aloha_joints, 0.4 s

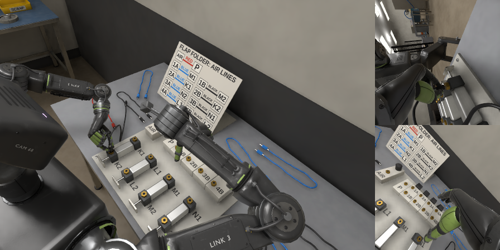R joints 94 37 -69 127 68 -105 82, 414 -100 250, 0 0 -100, 100 0 0, 96, tips 15 -12 123, 21 106 124, 4 106 125, -13 107 122, -28 104 102. L joints 91 63 -116 97 -34 86 -2, 325 219 74, -1 -79 -61, 100 -3 2, 0, tips 16 -37 123, 16 -55 125, 7 -46 62, -10 -43 56, -22 -42 51. Torso joints 408. Base. Camera 15 -362 826, 58 40 -71, 61 -79 6
[1.592, 1.102, -2.020, 1.697, -0.598, 1.506, -0.042, 0.00, 0.016, -0.037, 0.123, 0.016, -0.055, 0.125, 0.007, -0.046, 0.062, -0.010, -0.043, 0.056, -0.022, -0.042, 0.051, 1.634, 0.649, -1.212, 2.221, 1.190, -1.824, 1.438, 1.00, 0.015, -0.012, 0.123, 0.021, 0.106, 0.124, 0.004, 0.106, 0.125, -0.013, 0.107, 0.122, -0.028, 0.104, 0.102, 0.408, 0.000, 0.000, 0.000]

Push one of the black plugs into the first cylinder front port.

[1.569, 1.089, -2.026, 1.682, -0.607, 1.492, -0.055, 0.00, 0.022, -0.066, 0.109, 0.022, -0.028, 0.111, 0.007, -0.045, 0.062, -0.010, -0.042, 0.056, -0.021, -0.041, 0.051, 1.634, 0.649, -1.213, 2.216, 1.189, -1.823, 1.436, 1.00, 0.015, -0.012, 0.123, 0.021, 0.106, 0.124, 0.004, 0.106, 0.125, -0.013, 0.107, 0.122, -0.028, 0.104, 0.102, 0.407, 0.000, 0.000, 0.000]
